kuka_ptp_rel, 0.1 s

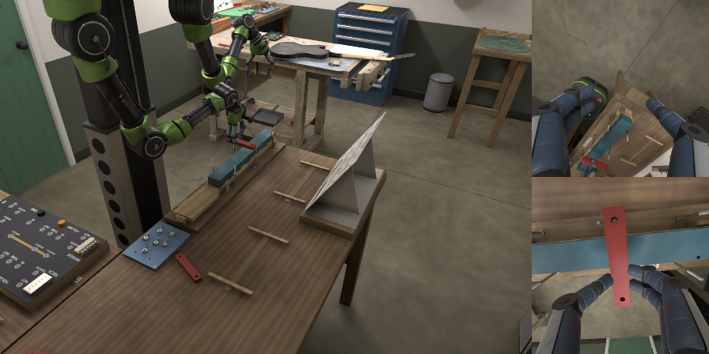R joints -74 12 95 11 -68 164, 205 291 1006, 0 0 -100, 0 -100 0, 17, tips 0 -17 145, 12 17 146, -12 17 146. L joints 98 19 111 39 -108 131, 78 701 1147, 0 0 -100, 87 50 0, 71, tips 0 45 145, 12 -43 146, -12 -44 146. Torso joints 782. Base. Camera 967 -877 1787, -39 72 -57, 88 48 2

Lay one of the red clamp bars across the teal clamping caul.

R: PTP_REL {A1 -0.12, A2 0.65, A3 -1.06, A4 -0.05, A5 0.43, A6 0.04}
R: GRIP(2.3)
